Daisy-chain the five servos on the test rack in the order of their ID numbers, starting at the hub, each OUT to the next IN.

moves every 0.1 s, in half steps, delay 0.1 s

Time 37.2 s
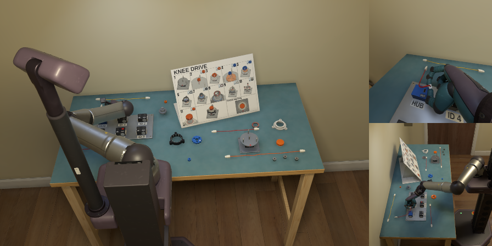C546 R372840601439579502500497600000t516534606i526553608m507545562r490543556l478542551e362760509

hold
Rt503502498
Rt504502498
Ri494492495
Rt503502498i494493495
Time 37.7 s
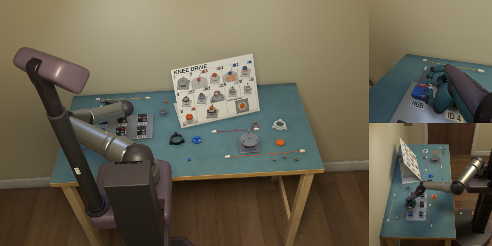C546 R372840601439579502500497600000t517534606i526553608m507545562r490543556l478542551e362760509

Rt502501498
Ri501492495
Rt499502497i501493496
hold
hold
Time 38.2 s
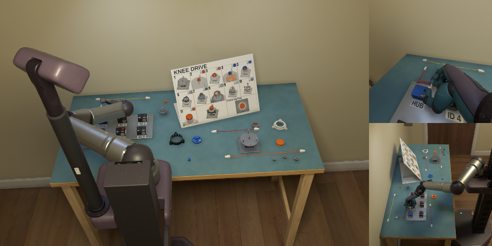C546 R372840601439579502500497600003t520532607i519555608m507545562r490543556l478542551e362760509

Rt499504497i502492496
hold
hold
Ri501491495
hold
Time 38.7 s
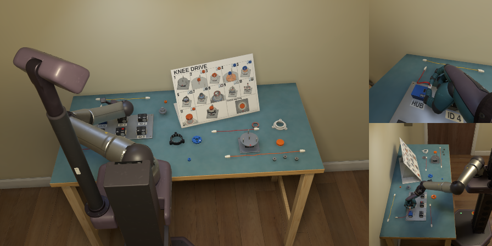C546 R372840601439579502500497600002t520533607i520555609m507545562r490543556l478542551e362760509

hold
R496500498500498502500
R488500497500498504500e500508500
R482502497500498506500e500510500
R480504495500498508500
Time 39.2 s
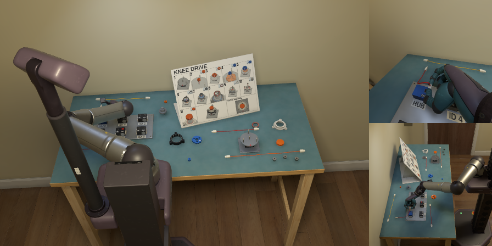C546 R371840601438578501499498600002t520533607i520555609m507545562r490543556l478542551e363760509

R484504497
R488504497502498504500
R492506498
R496506498
R498506498500500502500
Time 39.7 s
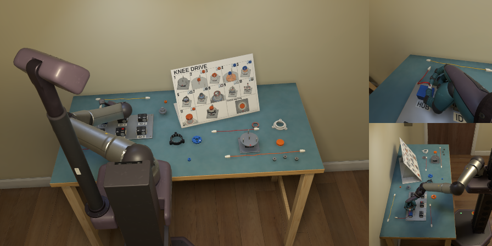C546 R368841600435576501498497600002t520533607i520555609m507545562r490543556l478542551e362761509

R502506498
R502506498
R502506498t498503497
hold
Rt498505497i500490494
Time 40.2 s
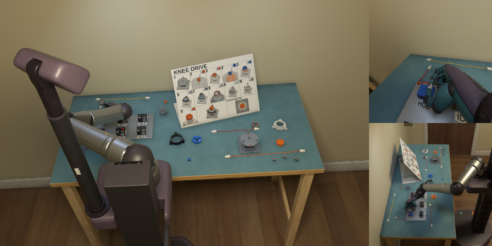C546 R367843600435576501498497600002t519533607i520555609m507545562r490543556l478542551e363762509

Rt499506496i501488493
Rt499508495i502487492
Rt499509494i503486491
Rt499510493i503485489
Rt500515490i505481486
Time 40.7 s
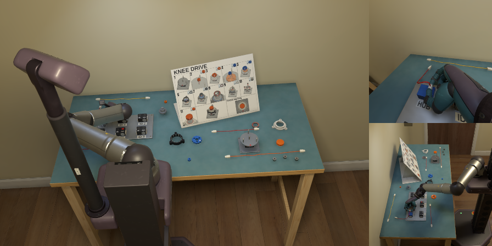C546 R367843601435576501498497600002t519533607i519555609m507545562r490543556l478542551e363762509

R502504496t500516490i505480485
R502506496500492500500i504480485
R504508496500482500500
hold
R504508496500500500500e498510498
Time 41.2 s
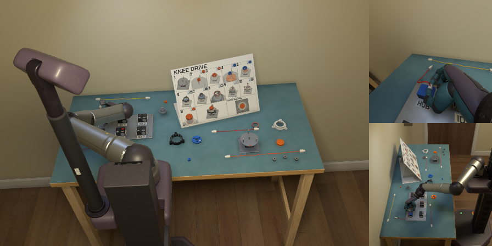C546 R367843600435576497492497600002t520533607i519555609m507545562r490543556l478542551e363762510

R502510494500520500500e483504473
R502510494500536498500e476496459
R502510494498526498500
R502510496498502500500
R502512498500476500500
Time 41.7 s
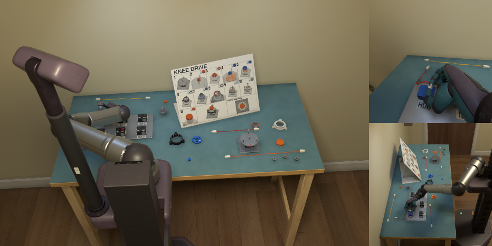C546 R367843601435576505505497600002t519533607i519555609m507545562r490543556l478542551e361762507

R502512498500460500500t498516490e526530543
hold
R502512494498498500500
R504508494500516500500
R504508494500518500500
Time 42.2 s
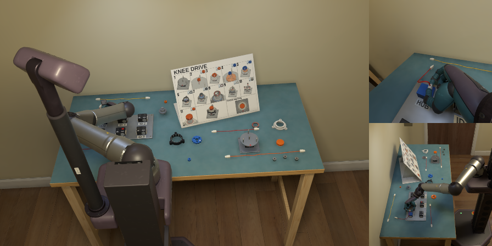C546 R367843601435576496491497600002t520533607i519555609m507545562r490543556l478542551e364764512

R504508494
hold
hold
R502508494498516498500
R502510494498524500500e483498471
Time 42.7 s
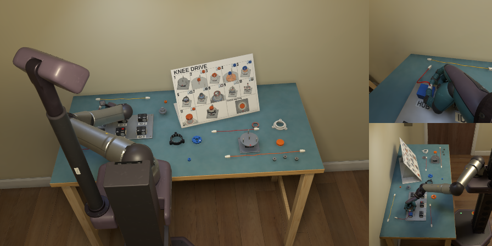C546 R367843601434575500497497600002t520533607i519555609m507545562r490543556l478542551e363763510

R502510494500512500500
R502512496500488500500
R504514498500466498500
R504514498498462498500
R504516496498484500500e509518520
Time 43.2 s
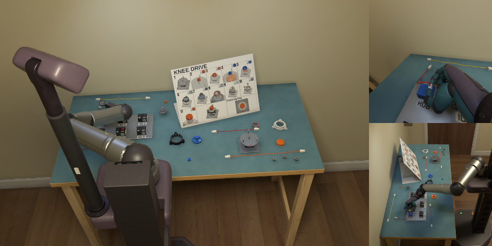C546 R367844600435576499494497600002t519533607i519555609m507545562r490543556l478542551e363763509

R504510494500510500500e493506488
R504512494500528500500e480496467
R504512494500528500500e481492471
R504512494498512500500e493502488
R504512496498496498500
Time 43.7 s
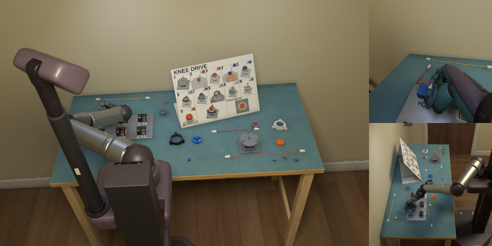C546 R367844601434575502500497600002t519533607i519555609m507545562r490543556l478542551e362764509

R504512496498490498500t498516490
hold
R504512496500496500500
hold
hold
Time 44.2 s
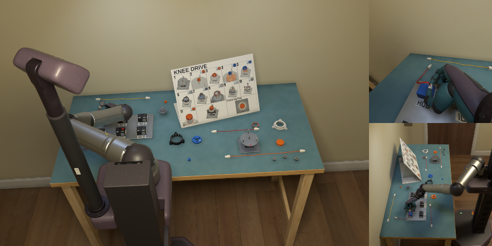C546 R367844601435576500497497600002t519533607i519555609m507545562r490543556l478542551e363764509

hold
R504506496
R504498496t498512492i503484489
Rt499504498i501494497
Rt500499500i500501500
Rt500496501i499503500
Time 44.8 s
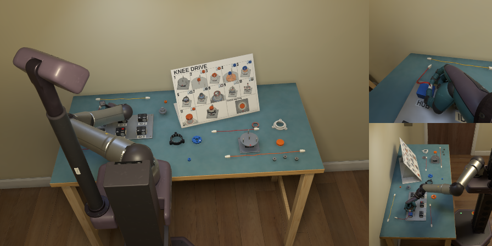C546 R367844600435576500497497600002t518533607i519555609m507545562r490543556l478542551e363764510

Rt500494501i499505499
Rt500492501i499510499m500499505r500498504l500498504
Rt499498499i499508499m500498507l500499503
Rt499502499i499504500m500498508r500498507l501498506
Rt499500499i499504500m500500506r500500504
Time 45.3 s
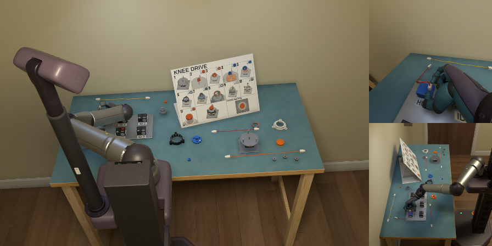C546 R367844600435576500497497600014t518525608i518565608m507544566r490542558l478540553e363764510

R500494498t499498499m500500505r500500503l500500503
Rr500500502l500500502
R502492498r500500502l500500502
Rr500500502l501499502
R502496498r500500502
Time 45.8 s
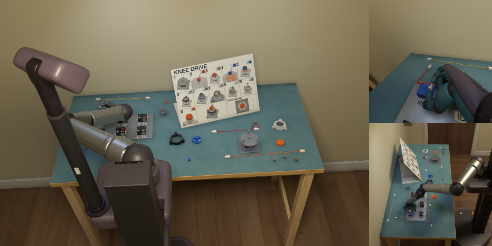C546 R367844600435576500497497600016t517525606i517569608m507543574r490541564l478540558e363763509

hold
Rr500499501
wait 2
R508492498t500502500i500498499
R514486497t501505499i501495498m500500498r500500498l500500499
R524476495t500502499i500498499m500501500r499500500l500501500
R529470489t501504499i501496499m500500498r500500498l500500499
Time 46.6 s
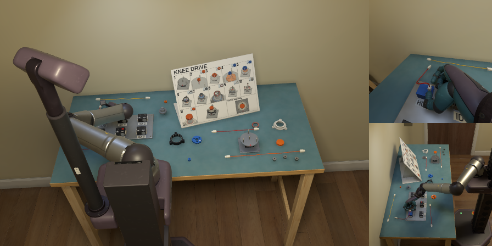C546 R368843600435576500497497600013t517527606i517567607m507543574r490540566l479539559e363762510

R529466485506498496500t500499500i500500501m500500501r500500501l500500501e493490488
R527466481514496493500t500499501i500501501m500500501
R523466479525494489500
R521462481533492486500
R515458487539492484500
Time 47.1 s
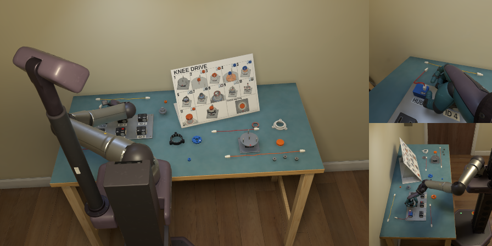C546 R374836597438578505494489599012t517528606i518566608m507543574r490540566l478539560e361760507

R508458494543492484500e476528455
R498464506545492484500
R487472517545492484500
R481480529545494484500
R478488533547496486500e493560472
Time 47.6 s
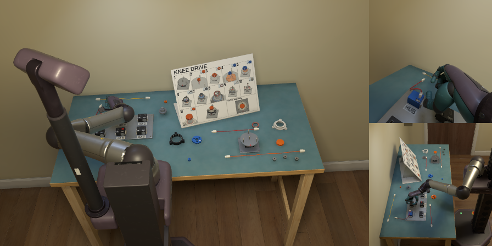C546 R374828599447581527485460591013t517527606i518566608m507544574r490540566l478539560e357766499

R476492535547498488500e496570470
R476494535547500488500e500574470
R476496535547502488500e503574472
R476498535547502488500e507572476
R478498535547504486500e509556486
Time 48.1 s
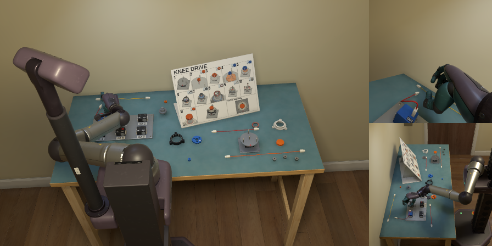C546 R369827608454572552479435573013t517527606i518566608m507544574r490540566l478539560e357779493

R476498535545506484500e506534494
R476498533539510480500e502508500
R476500533531510474500e500494504
R476500535518510465500e498486504
R476500535506510458500
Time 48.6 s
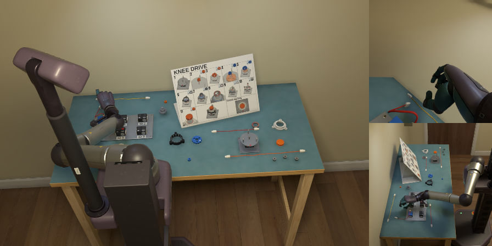C546 R364826616467560573471420553013t517527606i518566608m507544574r490540566l478539560e358786492

R476500537496508456500
R476504535490506453500
R478508533486504453500
R478512531486502453500
R481518529486500455500
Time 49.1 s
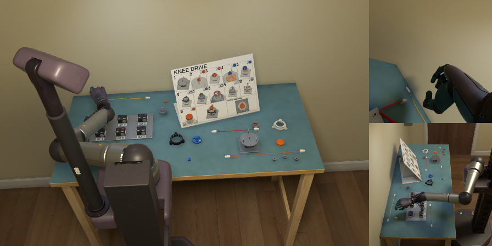C546 R360829624492570571450436558013t517527606i518566608m507544574r490540566l478539560e357780493

R483524525486498455500
R485530521486498455500
R489534515488496453500e507476524
R492538510488494453500e509478526
R496542506490494453500
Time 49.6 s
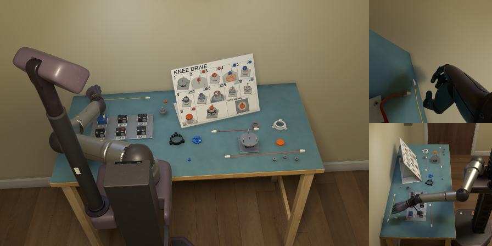C546 R357835629516575564431462562013t517527606i518566608m507544574r490540566l478539560e358773499

R498540502490492455500
R498540500492492460500
R500536498494492466500
R500532498497494474500
R502520498499496484500
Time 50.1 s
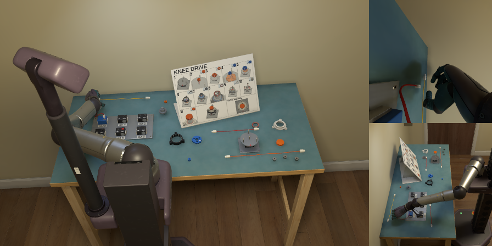C546 R357844630535572560421488560013t517527606i518566608m507544574r490540566l478539560e360769504

R502512498498498492500
hold
hold
hold
R502506498
R502516498
